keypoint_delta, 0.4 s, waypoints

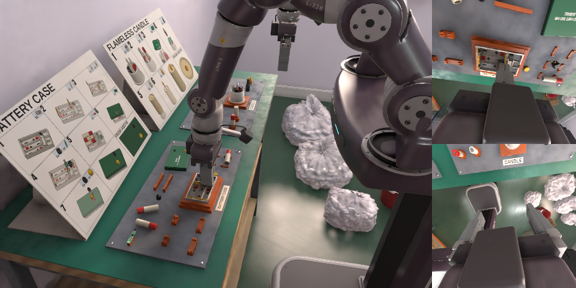R 208 419 1043, 0 100 0, 18 0 98, 94. L -19 573 664, 0 100 0, 25 0 97, 0. Camera 1418, 0 58 82, 100 0 0

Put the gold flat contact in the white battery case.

R500500500500500500500500500 L500501500504499514497499485
